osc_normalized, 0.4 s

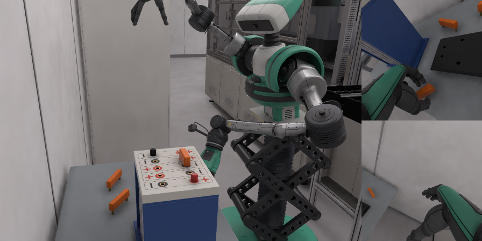R 544 -18 553, 0 0 -100, 100 0 0, 96, tips 15 -12 123, 21 106 124, 4 106 125, -13 107 122, -28 104 102. L 410 335 40, 0 0 -100, -65 -76 0, 36, tips 15 -22 124, 24 -73 125, 6 -73 125, -10 -40 66, -22 -39 59. Base. Camera 622 1217 607, -15 -93 -34, -99 15 1

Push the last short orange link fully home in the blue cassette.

[0.000, 0.000, 0.000, 0.000, 0.000, 0.000, -1.00, 0.000, 0.000, 0.000, 0.000, 0.000, 0.000, 0.000, 0.000, 0.000, 0.000, 0.000, 0.000, 0.000, 0.000, 0.000, 0.000, 0.000, 0.000, 0.000, 0.000, 0.000, 0.47, 0.001, -0.038, -0.002, 0.000, 0.038, 0.000, 0.000, 0.044, 0.000, 0.000, 0.000, -0.007, 0.000, 0.000, 0.000, 0.000, 0.000, 0.000]
